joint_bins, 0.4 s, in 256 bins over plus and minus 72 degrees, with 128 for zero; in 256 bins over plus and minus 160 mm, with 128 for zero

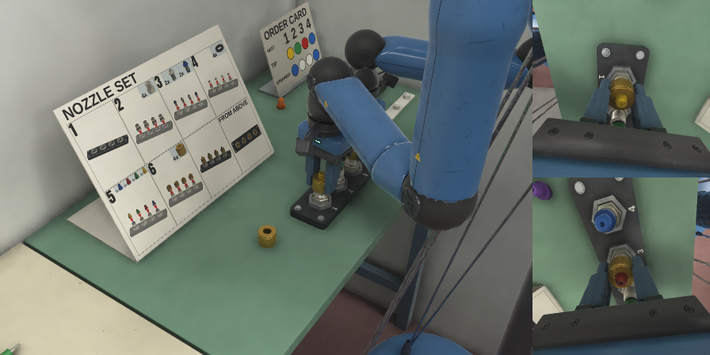R joints -30 -11 109 0 -98 -56, 328 -74 68, 0 0 -100, -100 8 0, 33. L joints -33 -10 108 0 -99 -64, 328 56 68, 0 0 -100, 99 -11 0, 33. Torso joints 831. Base. Camera -109 891 812, 44 -65 -62, -82 -57 1

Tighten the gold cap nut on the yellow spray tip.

128 129 128 128 127 213 65 128 128 128 128 129 42 65 128 128 128 128
